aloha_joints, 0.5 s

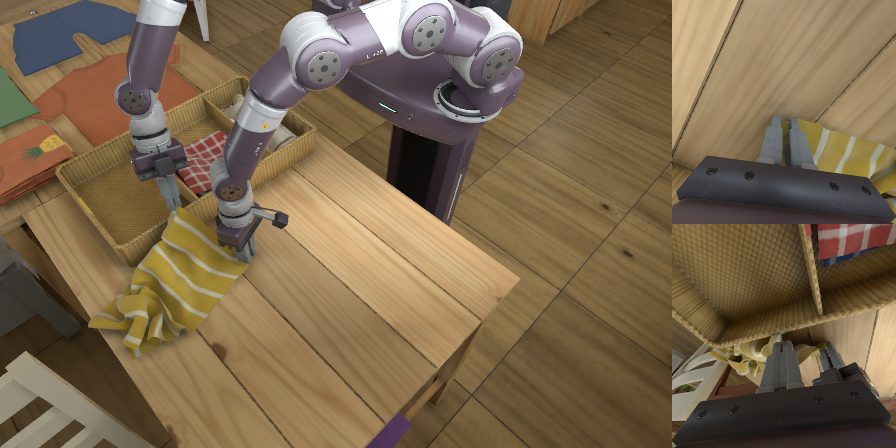R joints 2 46 25 73 36 32 -112, 561 -136 117, 16 31 -94, -98 19 -11, 2. L joints -24 60 26 63 -5 29 -37, 500 3 13, 5 2 -100, 90 42 5, 11. Torso joints 770. Base. Camera 734 536 831, -42 -44 -79, -72 69 -1
[-0.417, 1.045, 0.452, 1.100, -0.079, 0.510, -0.646, 0.12, 0.034, 0.799, 0.438, 1.267, 0.629, 0.566, -1.960, 0.02, 0.770, 0.000, 0.000, 0.000]

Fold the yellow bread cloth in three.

[-0.412, 1.060, 0.448, 1.086, -0.101, 0.507, -0.632, 0.08, 0.034, 0.800, 0.437, 1.265, 0.626, 0.568, -1.958, 0.00, 0.770, 0.000, 0.000, 0.000]
